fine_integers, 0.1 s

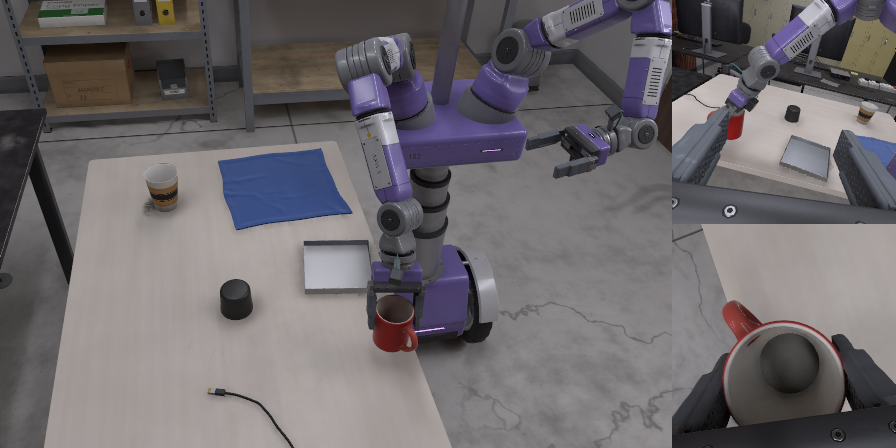R 604 -290 130, 41 -7 -91, -15 -99 0, 82. L 410 70 369, 14 -99 -10, -99 -14 1, 94. Camera 1356 -605 1084, -73 18 -66, 20 98 5
60371,-28983,12956,30287,-2323,6519,8213,41023,6979,36933,13957,-12050,12468,9400

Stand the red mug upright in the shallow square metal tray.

55623,-29837,13402,30325,-2175,6515,7200,41003,6994,36940,13961,-12048,12475,9400
